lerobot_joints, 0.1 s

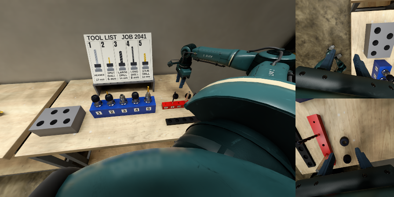R joints 67 91 -74 91 -89 82 -56, 363 -559 931, 0 1 -100, 83 -56 0, 56. L joints 92 49 -78 92 -88 103 -97, 493 266 1052, 0 0 -100, 64 -77 0, 50. Torso joints 405. Base. Head -40 46. Camera 91 -52 1334, 53 -45 -72, -64 -76 0
{"right_j1.pos": 66.6, "right_j2.pos": 90.8, "right_j3.pos": -74.2, "right_j4.pos": 90.6, "right_j5.pos": -89.5, "right_j6.pos": 82.4, "right_j7.pos": -56.5, "right_grip.pos": 51, "left_j1.pos": 91.6, "left_j2.pos": 49.3, "left_j3.pos": -77.8, "left_j4.pos": 92.3, "left_j5.pos": -88.5, "left_j6.pos": 103.4, "left_j7.pos": -96.7, "left_grip.pos": 45, "t1.pos": 405.1, "forward.pos": 0.0, "left.pos": 0.0, "turn_left.pos": 0.0, "pan.pos": -40.1, "tilt.pos": 45.7}

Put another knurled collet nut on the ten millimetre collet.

{"right_j1.pos": 62.1, "right_j2.pos": 88.9, "right_j3.pos": -77.3, "right_j4.pos": 88.8, "right_j5.pos": -90.0, "right_j6.pos": 74.7, "right_j7.pos": -56.4, "right_grip.pos": 51, "left_j1.pos": 91.6, "left_j2.pos": 49.3, "left_j3.pos": -77.8, "left_j4.pos": 92.3, "left_j5.pos": -88.5, "left_j6.pos": 103.4, "left_j7.pos": -96.7, "left_grip.pos": 45, "t1.pos": 405.1, "forward.pos": 0.0, "left.pos": 0.0, "turn_left.pos": 0.0, "pan.pos": -40.1, "tilt.pos": 45.7}
